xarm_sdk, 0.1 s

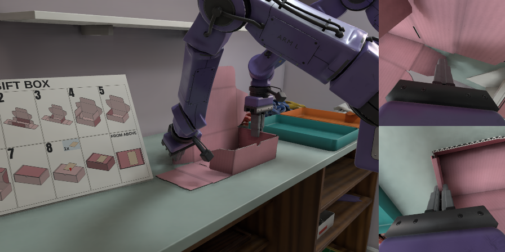R 523 -134 871, 0 0 -100, 4 100 0, 8. L 614 152 838, 58 -41 -71, 28 91 -29, 0. Base. Camera -74 876 1166, 64 -73 -23, -75 -67 2
right.set_servo_cartesian([523.1, -134.1, 871.4, 179.8, 0.0, 177.9])
right.set_gripper_position(76)
left.set_servo_cartesian([613.9, 151.9, 837.6, -157.4, 40.1, 177.8])
left.set_gripper_position(0)
base.move(0.0, 0.0, 0.0)

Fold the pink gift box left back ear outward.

right.set_servo_cartesian([523.5, -134.2, 870.3, 179.8, 0.0, 178.1])
right.set_gripper_position(0)
left.set_servo_cartesian([614.8, 149.7, 838.6, -157.9, 38.3, 178.0])
left.set_gripper_position(3)
